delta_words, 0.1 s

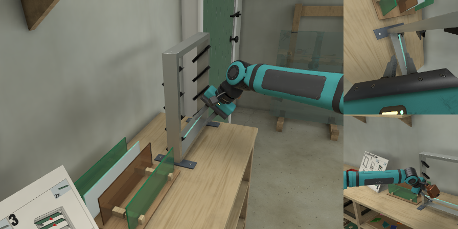R 88 472 888, -55 80 25, -73 -60 33, 24. Camera 638, -2 45 89, 100 4 0

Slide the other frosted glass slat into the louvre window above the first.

R left 26 up 11 near 56 tipnear 2 tipright 5
